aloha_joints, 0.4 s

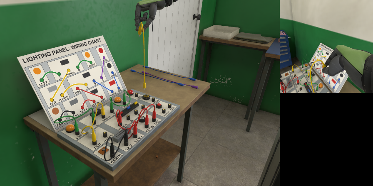R joints -36 89 117 -13 110, 459 -329 1165, 26 40 -88, 96 -13 23, 0, tips 16 37 125, 15 58 127, 7 45 63, -10 44 55. Torso joints 940. Camera 487 516 1332, -3 -88 -47, -100 3 1
[-0.627, 1.553, 2.046, -0.235, 1.915, 0.00, 0.016, 0.037, 0.125, 0.015, 0.058, 0.127, 0.007, 0.045, 0.063, -0.010, 0.044, 0.055, 0.940]

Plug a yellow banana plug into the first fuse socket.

[-0.704, 1.617, 1.931, 0.110, 2.097, 0.00, 0.018, 0.053, 0.119, 0.018, 0.041, 0.121, 0.007, 0.045, 0.063, -0.010, 0.044, 0.055, 0.940]
